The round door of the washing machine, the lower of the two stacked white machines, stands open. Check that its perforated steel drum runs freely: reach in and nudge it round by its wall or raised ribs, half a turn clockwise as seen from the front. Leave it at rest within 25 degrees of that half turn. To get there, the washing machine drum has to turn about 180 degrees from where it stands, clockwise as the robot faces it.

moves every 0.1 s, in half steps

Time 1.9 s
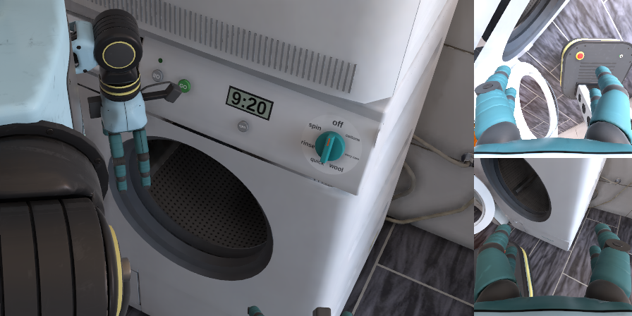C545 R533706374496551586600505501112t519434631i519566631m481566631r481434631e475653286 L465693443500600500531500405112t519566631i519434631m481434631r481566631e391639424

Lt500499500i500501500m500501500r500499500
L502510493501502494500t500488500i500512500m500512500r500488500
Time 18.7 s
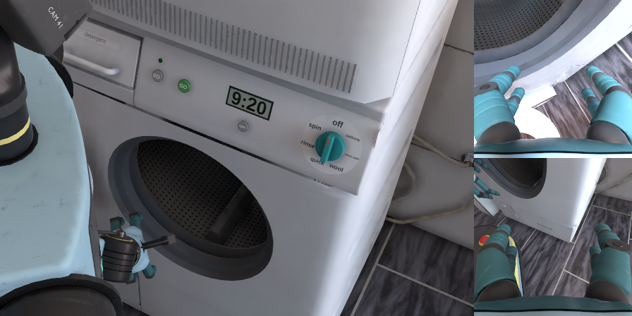C545 R533748374496551586600505501112t519434631i519566631m481566631r481434631e475695287 L464765450507575566531562428089t519553631i519447631m481447631r481553631e399684401

L458528452476508478500e444460513
L471516469
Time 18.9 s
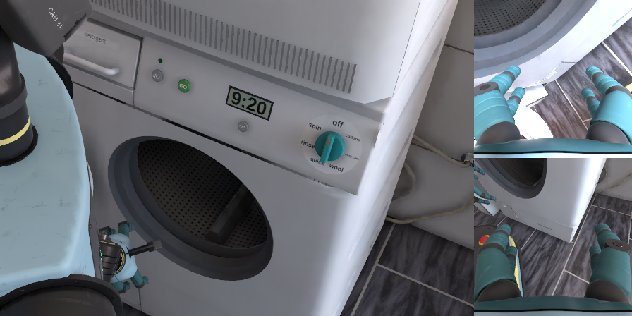C545 R533748374496551586600505501112t519434631i519566631m481566631r481434631e475695286 L461768446513578561533555423089t519553631i519447631m481447631r481553631e394680402

L486508485492502493500
hold
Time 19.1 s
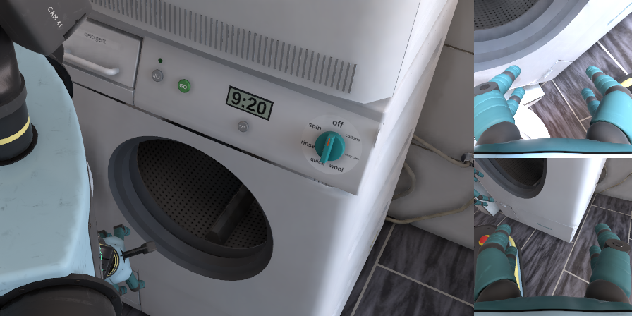C545 R533748374496551586600505501112t519434631i519566631m481566631r481434631e475695286 L460768444514579559533553422089t519553631i519447631m481447631r481553631e392678402

hold
hold
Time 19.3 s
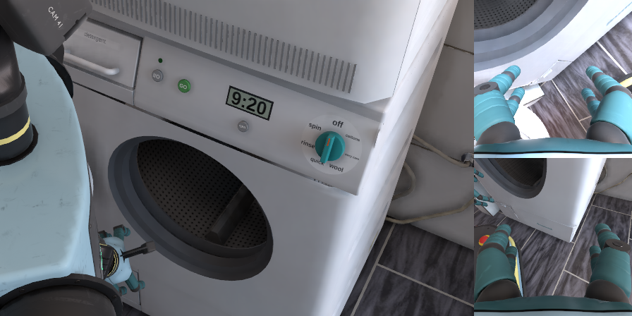C545 R533748374496551586600505501112t519434631i519566631m481566631r481434631e475695286 L460768444515579559533552422089t519553631i519447631m481447631r481553631e392678402

hold
hold
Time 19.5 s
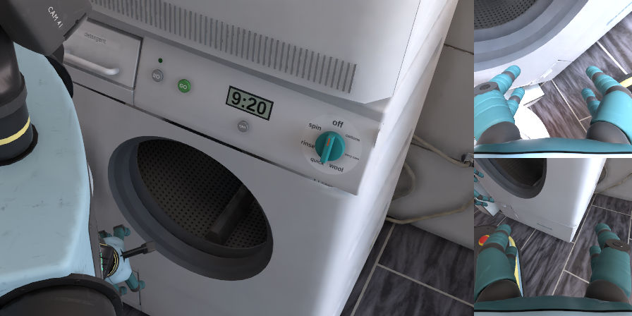C545 R533748374496551586600505501112t519434631i519566631m481566631r481434631e475695286 L460768444514579559533552422089t519553631i519447631m481447631r481553631e392678402

hold
hold
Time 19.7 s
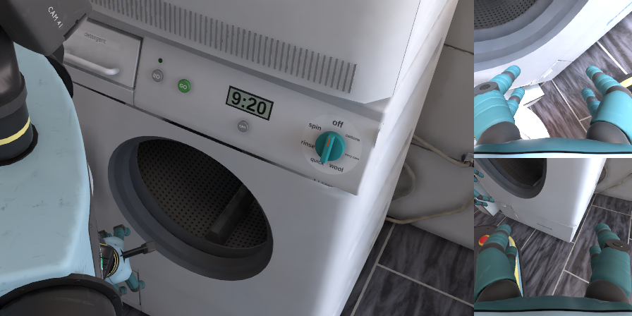C545 R533748374496551586600505501112t519434631i519566631m481566631r481434631e475695286 L460768444514579559533552422089t519553631i519447631m481447631r481553631e392678402

hold
hold
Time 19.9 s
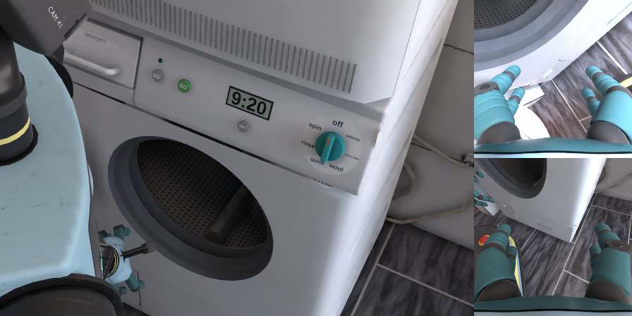C545 R533748374496551586600505501112t519434631i519566631m481566631r481434631e475695286 L460768444514579559533552422089t519553631i519447631m481447631r481553631e392678402

done
